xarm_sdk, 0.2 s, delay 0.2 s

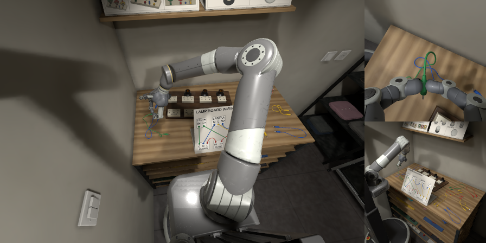R 563 234 195, -12 46 -88, 94 34 5, 4, tips 0 -17 157, 30 127 155, 0 11 160, -30 123 158. Base. Head -9 55. Camera 11 146 876, 56 -9 -82, -16 -99 0
arm.set_servo_cartesian([563.0, 233.8, 195.2, 176.7, -28.2, 111.4])
arm.set_gripper_position(23)
arm.move_thumb(0.0, -16.7, 156.8)
arm.move_index(30.3, 126.9, 154.8)
arm.move_middle(0.0, 10.7, 159.8)
arm.move_ring(-30.3, 123.4, 158.2)
base.move(0.0, 0.0, 0.0)
head.move(-9.3, 55.1)

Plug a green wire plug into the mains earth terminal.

arm.set_servo_cartesian([637.2, 188.2, 164.0, 178.5, -43.3, 111.7])
arm.set_gripper_position(0)
arm.move_thumb(0.0, -9.6, 152.9)
arm.move_index(30.3, 127.0, 154.7)
arm.move_middle(0.0, -1.1, 152.7)
arm.move_ring(-30.3, 124.9, 156.7)
base.move(0.2, 0.0, 0.0)
